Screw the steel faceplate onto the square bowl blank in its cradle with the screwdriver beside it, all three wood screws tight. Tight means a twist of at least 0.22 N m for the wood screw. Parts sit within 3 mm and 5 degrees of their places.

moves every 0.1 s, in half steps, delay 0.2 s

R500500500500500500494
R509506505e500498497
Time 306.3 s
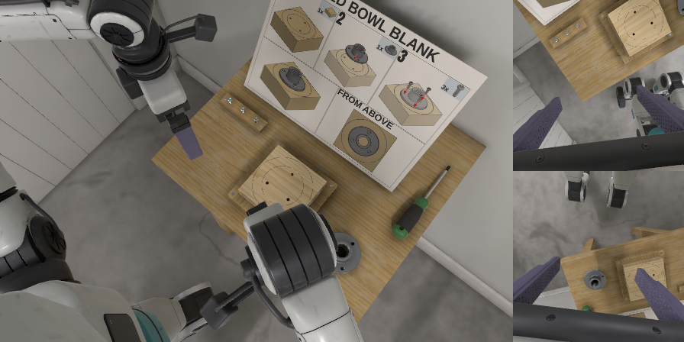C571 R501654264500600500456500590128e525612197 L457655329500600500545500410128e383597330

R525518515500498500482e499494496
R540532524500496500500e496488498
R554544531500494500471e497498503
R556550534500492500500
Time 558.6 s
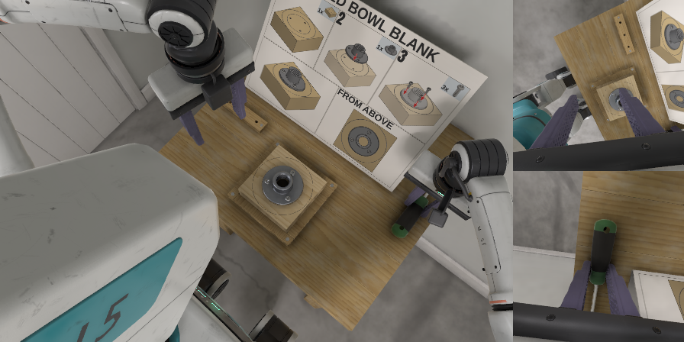C571 R572711304499600500425499566027e573642229 L475650324500600500583500556070e401587334

hold
hold
hold
hold
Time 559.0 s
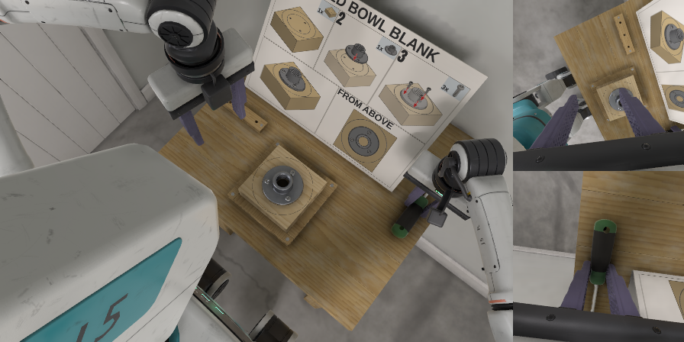C571 R572711304500600500425500566031e572642229 L475650324500600500583500556070e401587334

hold
hold
hold
R500478500
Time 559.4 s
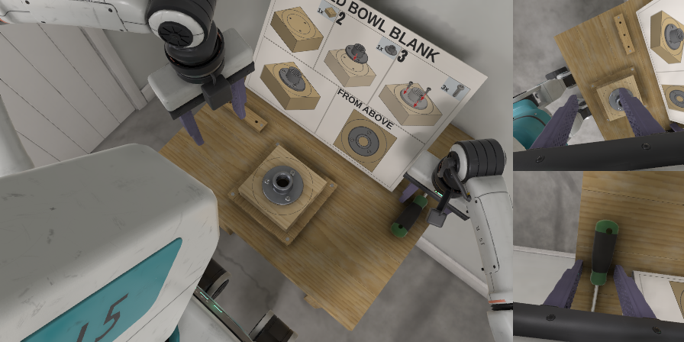C571 R572711304500600500425500566053e572642229 L475650324500600500583500556070e401587334

R502454499
R500434497
R498424497
R491424487
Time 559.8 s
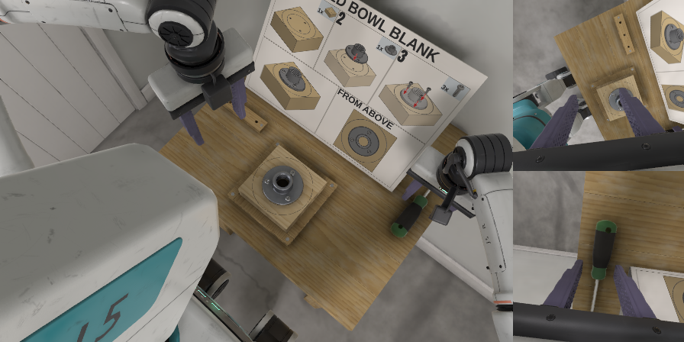C571 R572702303500600500425500566053e573638229 L475650324500600500583500556070e401587334

R484430474
R476434453
R470438441
R472454444
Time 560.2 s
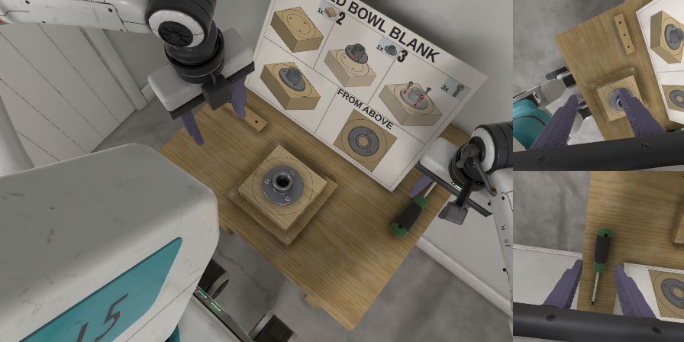C571 R569686298500600500425500566053e574631224 L475650324500600500583500556070e401587334

R478470459
R488486479
hold
R500500500
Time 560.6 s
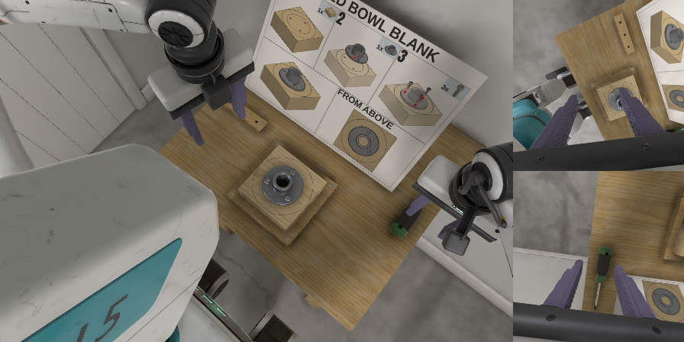C571 R564678289501600500425500566053e575629216 L475650324500600500583500556070e401587334

hold
hold
hold
hold
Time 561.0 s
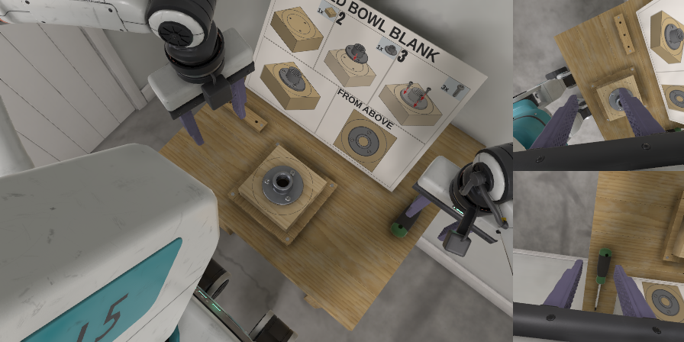C571 R564678288500600500425500566053e575629217 L475650324500600500583500556070e401587334

hold
hold
hold
hold
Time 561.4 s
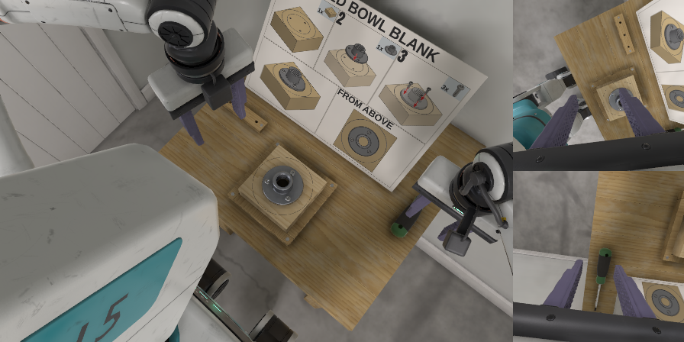C571 R564678288500600500425500566053e575629217 L475650324500600500583500556070e401587334

hold
hold
hold
hold
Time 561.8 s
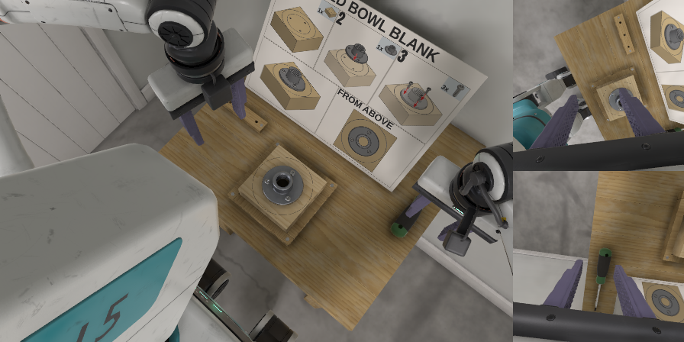C571 R564678288500600500425500566053e575629217 L475650324500600500583500556070e401587334

done
